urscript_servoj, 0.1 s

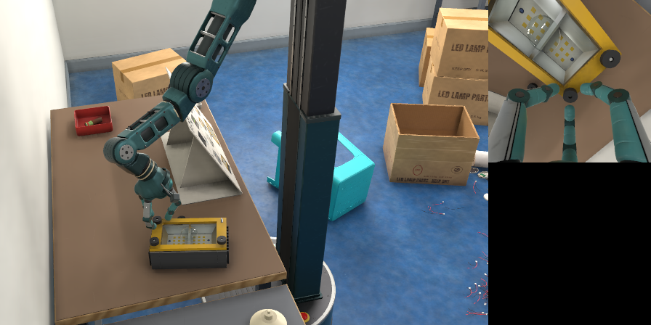R joints -33 36 41 22 -111 34, 406 262 98, 0 1 -100, 100 1 0, 40, tips 0 -28 152, 25 14 152, -24 14 152. Torso joints 844. Base. Camera 463 1443 1117, -20 -79 -58, -97 25 0
servoj([-0.5830, 0.6230, 0.7209, 0.3878, -1.9291, 0.6015])
rq_move(187)
set_thumb([0.000, -0.028, 0.152])
set_index([0.025, 0.014, 0.152])
set_middle([-0.024, 0.014, 0.152])
set_torso([0.844])
set_base([0.000, 0.000, 0.0000])

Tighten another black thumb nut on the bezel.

servoj([-0.6579, 0.7053, 0.5637, 0.0980, -1.9586, 0.1509])
rq_move(186)
set_thumb([0.000, -0.028, 0.153])
set_index([0.024, 0.015, 0.152])
set_base([0.000, 0.000, 0.0003])
